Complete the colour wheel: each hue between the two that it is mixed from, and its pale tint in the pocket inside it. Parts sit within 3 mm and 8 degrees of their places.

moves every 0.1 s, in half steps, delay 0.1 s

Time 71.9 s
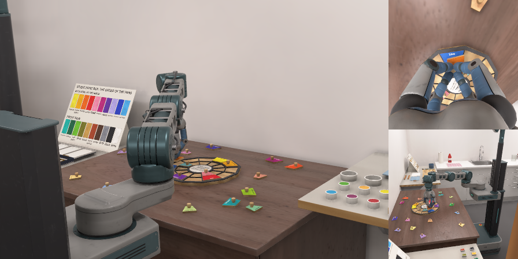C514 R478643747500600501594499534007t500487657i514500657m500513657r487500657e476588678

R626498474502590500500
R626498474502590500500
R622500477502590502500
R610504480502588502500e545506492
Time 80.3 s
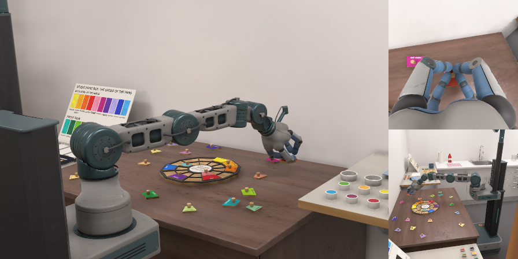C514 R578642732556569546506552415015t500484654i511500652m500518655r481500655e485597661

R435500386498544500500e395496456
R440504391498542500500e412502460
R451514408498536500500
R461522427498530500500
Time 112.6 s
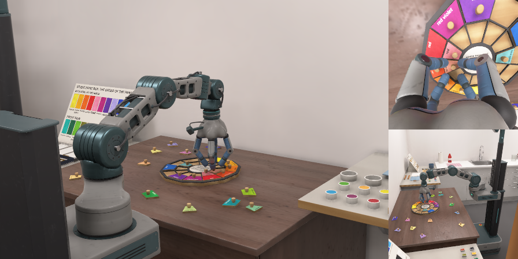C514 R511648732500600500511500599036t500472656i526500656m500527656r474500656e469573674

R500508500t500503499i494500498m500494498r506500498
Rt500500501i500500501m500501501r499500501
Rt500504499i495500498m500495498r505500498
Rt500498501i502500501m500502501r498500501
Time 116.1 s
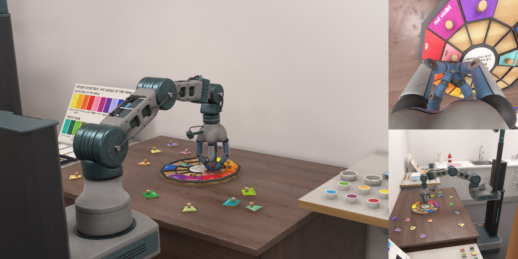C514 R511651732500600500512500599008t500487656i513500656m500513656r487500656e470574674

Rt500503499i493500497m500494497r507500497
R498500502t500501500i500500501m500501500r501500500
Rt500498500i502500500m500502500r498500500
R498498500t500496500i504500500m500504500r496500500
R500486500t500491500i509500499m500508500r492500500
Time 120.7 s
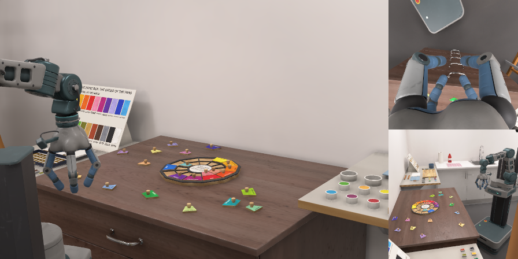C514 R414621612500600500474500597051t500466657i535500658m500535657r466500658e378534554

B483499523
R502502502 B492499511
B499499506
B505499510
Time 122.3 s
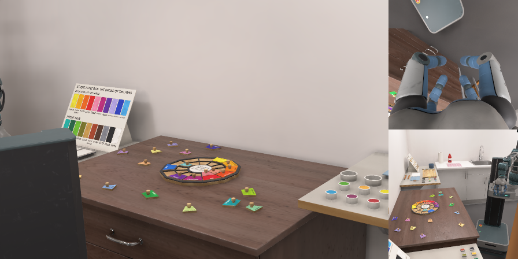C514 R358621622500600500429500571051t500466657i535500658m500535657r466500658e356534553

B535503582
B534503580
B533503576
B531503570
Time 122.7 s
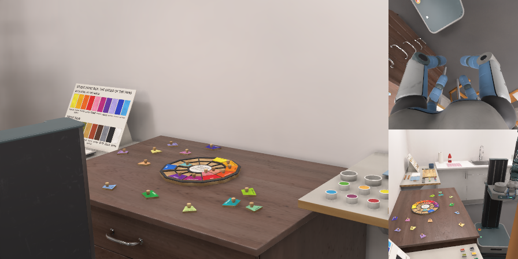C514 R330621622500600500414500551051t500466657i535500658m500535657r466500658e345534554

B528503563
B525502555
B521502547
R502500502 B518502539
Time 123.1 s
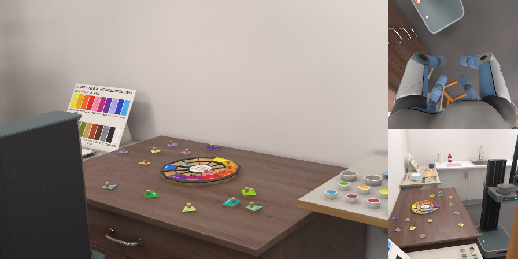C514 R307621616500600500406500533051t500466657i535500658m500535657r466500658e335534553

B514502530
R500500502500502500500 B510501519
B505501510
R502498502 B502501502
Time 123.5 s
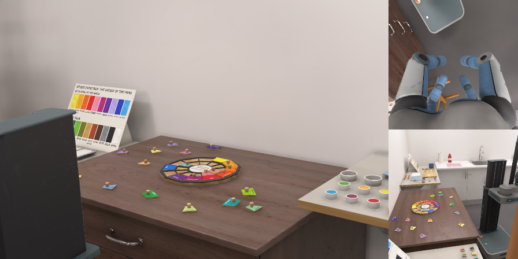C514 R297621612500600500403500524051t500466657i535500658m500535657r466500658e331534552

B501501496
B503501489
B505501481
R498502500 B507501473
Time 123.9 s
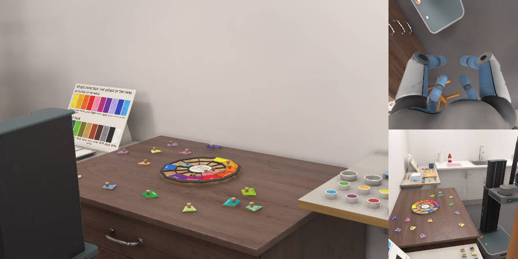C514 R297620614500600500403500525051t500466657i535500658m500535657r466500658e330534553

B509501467
R500500502 B510501461
B512501455
B514500449
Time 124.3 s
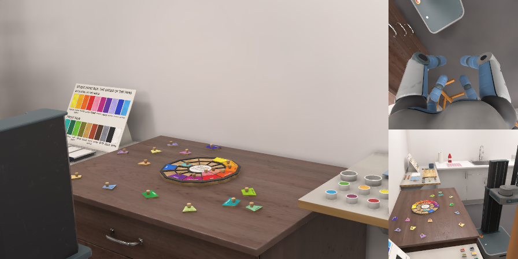C514 R298621623500600500406500534051t500466657i535500658m500535657r466500658e326534560

B516500442
B517500436
B518500431
B519499426
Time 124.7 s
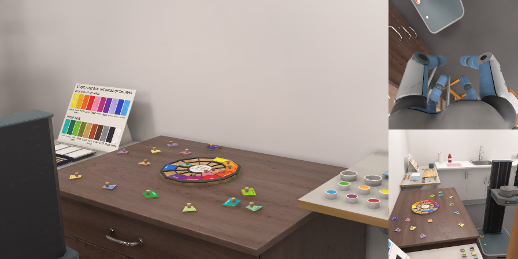C514 R304621639500600500412500548051t500466657i535500658m500535657r466500658e321534572

B521499422
R502500502 B522499418
B523499415
B523498411
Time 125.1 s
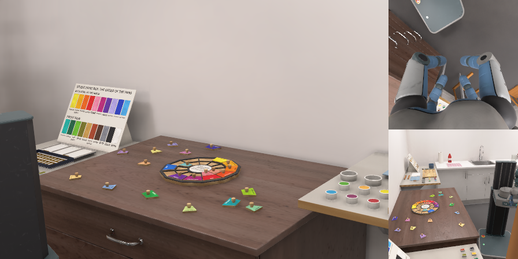C514 R315621658500600500424500565051t500466657i535500658m500535657r466500658e318534589

B524498409
B524498409
B524498409
B525498408
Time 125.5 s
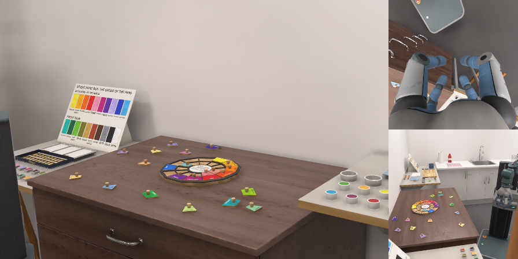C514 R334621677500600500443500582051t500466657i535500658m500535657r466500658e319534610

B525498409
B525497409
B524497411
B523497415
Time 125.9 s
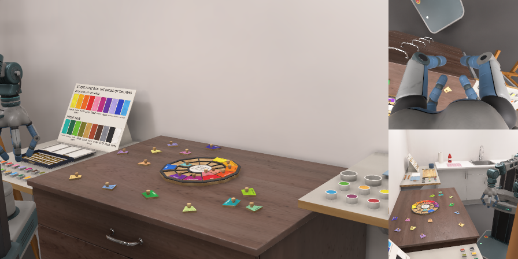C514 R357621691500600500466500594051t500466657i535500658m500535657r466500658e326534630

B523497419
B522498422
B521498426
B520498430
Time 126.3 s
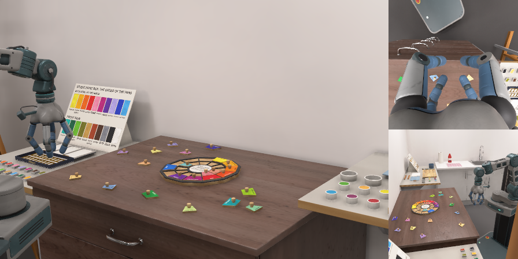C514 R382621699500600500490500600051t500466657i535500658m500535657r466500658e336534647

R500500500 B519498434
B518498439
B516498445
B514498451
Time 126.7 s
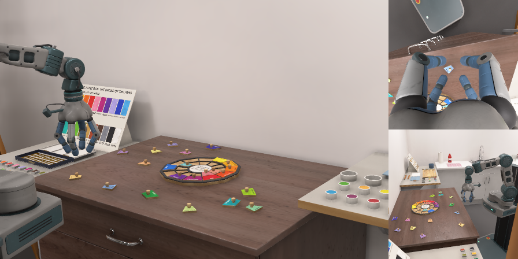C514 R403621700500600500511500599051t500466657i535500658m500535657r466500658e348534659

B513498457
R498500500 B511499463
B509499469
B508499474
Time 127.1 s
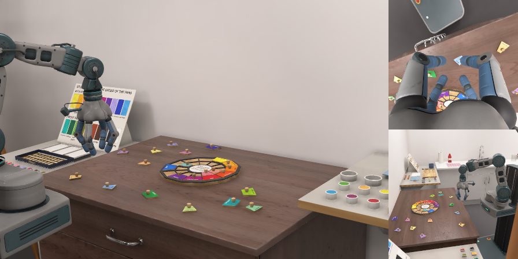C514 R418621699500600500525500597051t500466657i535500658m500535657r466500658e358534665

B506499480
B504499487
B502499493
hold
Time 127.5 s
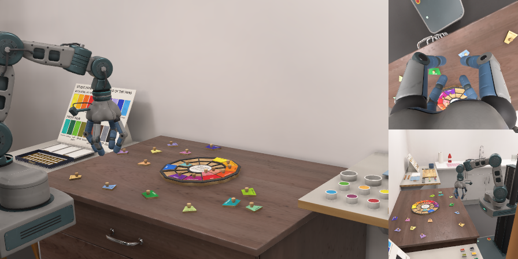C514 R424621698500600500531500595051t500466657i535500658m500535657r466500658e362534668

hold
hold
R514502498500512498500 B500500500
R528506496497528496500t500501500i499500500r501500500
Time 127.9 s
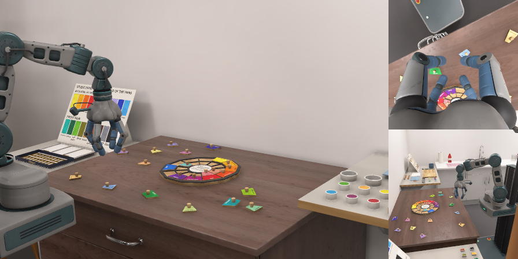C514 R425621698500600500532500595051t500466657i535500658m500535657r466500658e362534668

R546510496497548492500m500499500
R558510494498564488500
R574514492500580484500
R587518490499590482500i499500500r501500500
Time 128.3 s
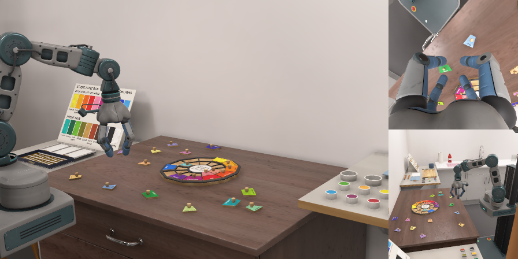C514 R435623697506600497565498576049t500466657i534500658m500534657r467500658e367535671

R593522489503598479500m500499500r501500500
R595524489507604477500r499500500
R597524488511606474500r499500500e558528522
R604524491512604472500i499500500r501500500
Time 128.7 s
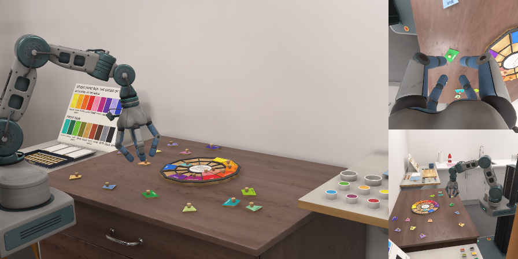C514 R455627694516598492598485514048t500466657i533500657m500533657r467500658e379538677

R602524490514604470500t500501500r501500500
R602524490518604469500
R600524490522602467500
R600522490525600464500i499500500r501500500
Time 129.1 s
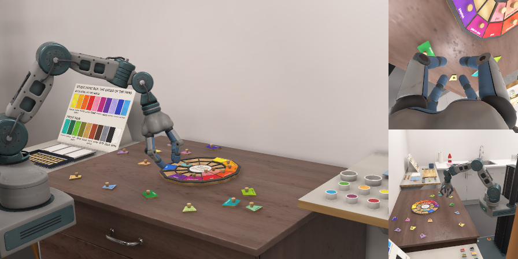C514 R477632692527595485575470442047t500467657i533500657m500533657r467500657e393545683

R600520490527598462500m500499500e557542518
R599522488531598461500e555550515
R599524488535596461500
R601526488537594458500i499500500r501500500
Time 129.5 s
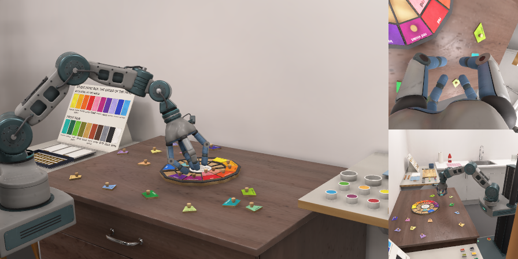C514 R498637689539590480509475404046t500467657i532500657m500532657r468500657e405554687

R602524490539592458500t500504499i494500498m500495499r506500498
R600522490541590458500t500501500i499500500m500501500r501500500
R594512491542584458500i501500500m500500501r499500500
R586504492541576458500i503500501m500501501
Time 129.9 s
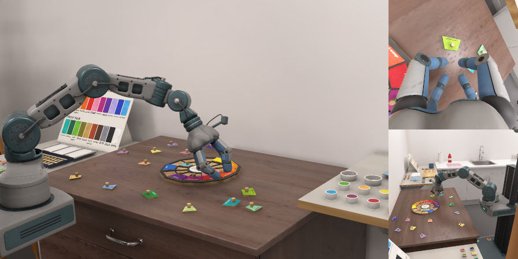C514 R519641687549584475443508418043t500469657i529500657m500531657r471500657e419565690

R572504494535562465500
R558510496528548472500e533548507
R542518496519532479500e523542505
R526520498512520486500e517530504
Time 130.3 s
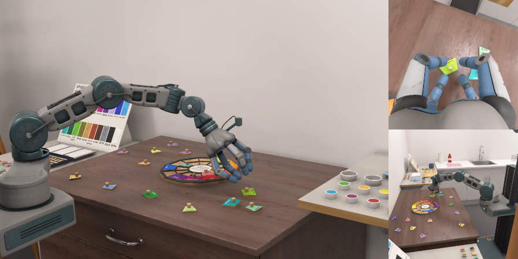C514 R533643685556578472421540454044t500469657i531500657m500531658r469500657e429574692

R514514500507510493500e508514501
Re502506500
hold
hold
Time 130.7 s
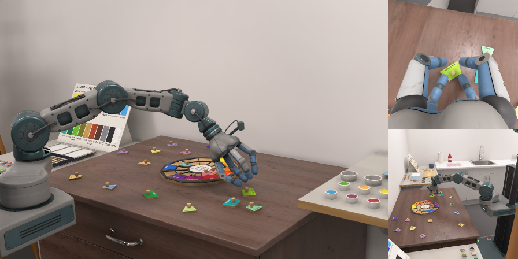C514 R536645685557577471420545461044t500469657i531500657m500531658r469500657e432578693

hold
R510516497t500502499i497500499m500496499r503500499
R518530496t500505498i492500497m500492497r507500497
R516534496t500504500i495500500m500496500r504500500
